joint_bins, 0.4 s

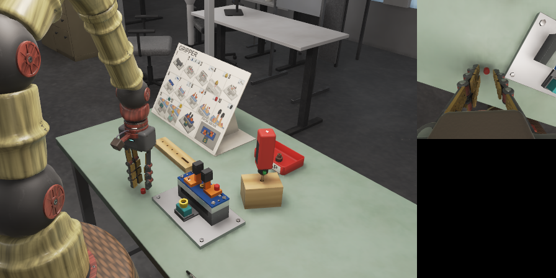R joints -32 7 42 104 0 27 14, 413 238 44, -1 0 -100, 30 -95 0, 29. Torso joints 256. Camera -100 -562 735, 60 61 -51, 71 -70 0

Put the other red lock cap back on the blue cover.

128 134 132 126 128 121 128 57 128
